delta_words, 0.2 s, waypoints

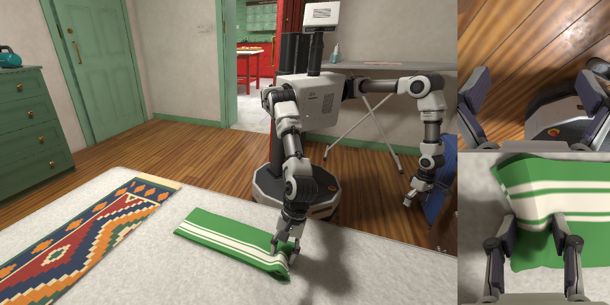R 143 587 489, -18 97 -15, -89 -10 45, 43. L 836 716 865, 0 100 0, -94 0 -33, 96. Camera 1122, -1 45 89, 100 3 0

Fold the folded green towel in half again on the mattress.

R left 8 down 2 away 4 tipaway 0 close 13 L right 0
